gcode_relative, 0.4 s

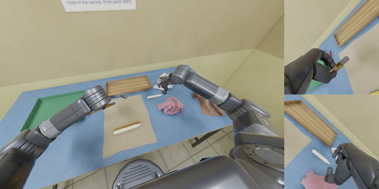R 494 -279 128, -1 0 -100, 100 8 -1, 19, tips 17 23 106, 17 71 108, 7 43 74, -10 40 66, -21 39 59. L 444 95 156, 4 19 -98, -100 -8 -6, 9, tips 15 -35 124, 23 -60 125, 6 -58 125, -10 -43 56, -22 -41 51. Base. Camera 83 -24 600, 64 -19 -74, -27 -96 1

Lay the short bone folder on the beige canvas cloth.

T1 G91 G1 X31.8 Y5.6 Z-17.3 A0.2 B-0.3 C-2.5 S18.6
T2 G91 G1 X-34.4 Y-38.4 Z-25.4 A3.0 B-0.4 C0.0 S0.0
